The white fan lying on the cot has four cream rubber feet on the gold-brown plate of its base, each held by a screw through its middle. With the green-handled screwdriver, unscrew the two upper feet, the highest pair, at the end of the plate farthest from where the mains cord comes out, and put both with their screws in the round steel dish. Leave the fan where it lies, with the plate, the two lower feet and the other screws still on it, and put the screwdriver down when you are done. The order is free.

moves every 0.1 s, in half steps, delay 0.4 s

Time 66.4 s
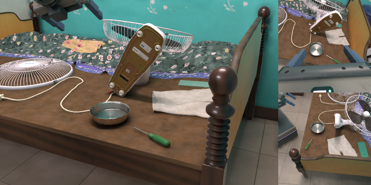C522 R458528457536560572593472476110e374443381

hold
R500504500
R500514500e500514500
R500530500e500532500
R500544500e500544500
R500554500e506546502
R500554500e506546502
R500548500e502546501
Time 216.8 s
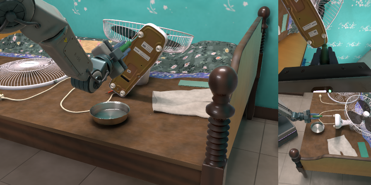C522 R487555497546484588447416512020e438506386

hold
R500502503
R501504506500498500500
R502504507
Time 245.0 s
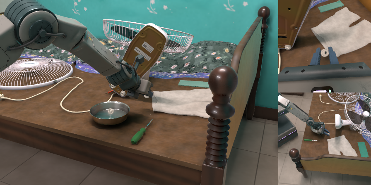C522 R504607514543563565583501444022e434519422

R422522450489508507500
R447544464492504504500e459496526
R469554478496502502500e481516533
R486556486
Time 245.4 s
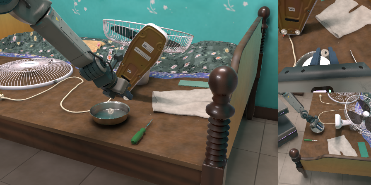C522 R485604502544570556578501438022e414503426

R491540492
R497522495
hold
hold
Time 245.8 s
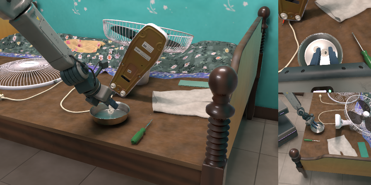C522 R474611494544574551576500435022e405500431

R500500500
hold
R500502500
R500504500
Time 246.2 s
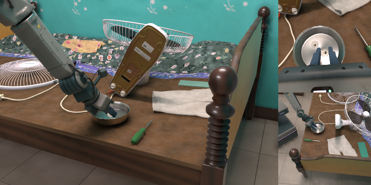C522 R473617493544574551576500435022e404503434

R500506500
R500506500
R500506500
R500506500
R500508500
R500508500
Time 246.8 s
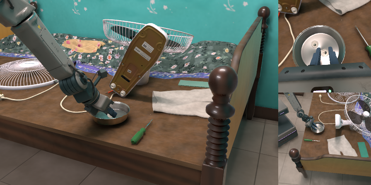C522 R473618493544574551576500435022e404504435

R500508500
R500500500
hold
hold
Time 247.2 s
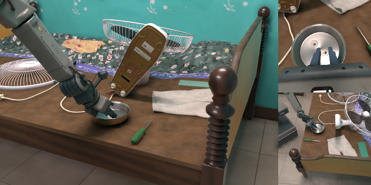C522 R473619493544574551576500435022e404505436

hold
hold
hold
hold
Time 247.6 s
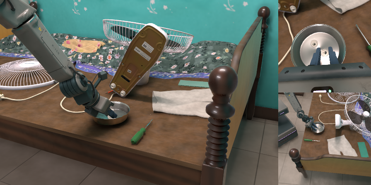C522 R473619493544574551576500435022e404505436

R499500502500500500515
R499500502500500500510
R500498500
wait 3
R497482495
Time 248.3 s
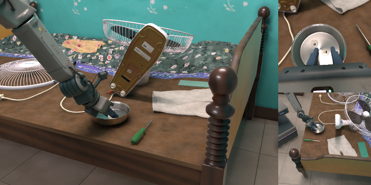C522 R473619493544574551576500435032e404505436

R492460491500500500503
R485432483
R481418476501500498514
R474410466507500495500
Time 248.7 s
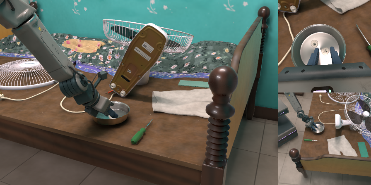C522 R473619493544574551576500435032e404504435

R466414459509500492515
R461422456510500490500
R461430456512500489510
R464442458512500489500
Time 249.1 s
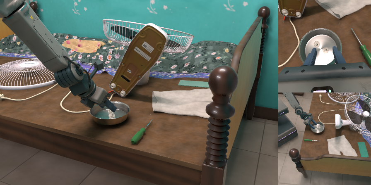C522 R470607490544574551576500435047e400496428

R471452463510500490505
R479464472508500494500
R485474480505500497500
R492486491
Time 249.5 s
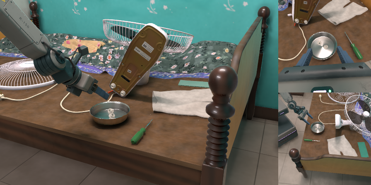C522 R462591481549567556576500435072e388485417

R497494497501500498500
hold
hold
hold
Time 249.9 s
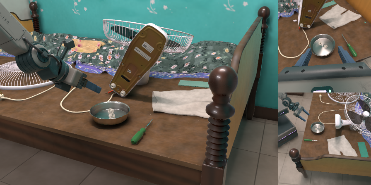C522 R457584475552561560576500435077e381480408

hold
hold
hold
hold
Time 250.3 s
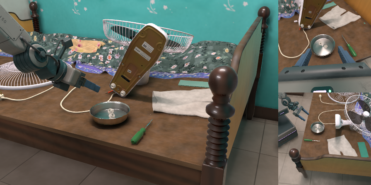C522 R457583475552560561576500435077e381480408

hold
hold
hold
hold
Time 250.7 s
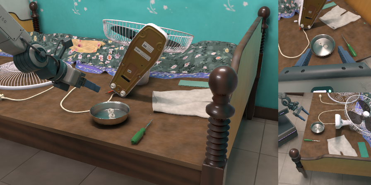C522 R457583475552560561576500435077e381480408

hold
hold
hold
hold
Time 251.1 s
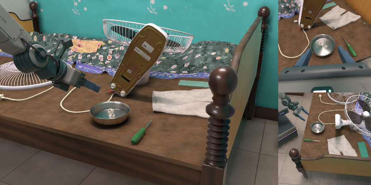C522 R457583475552560561576500435077e381480408

done
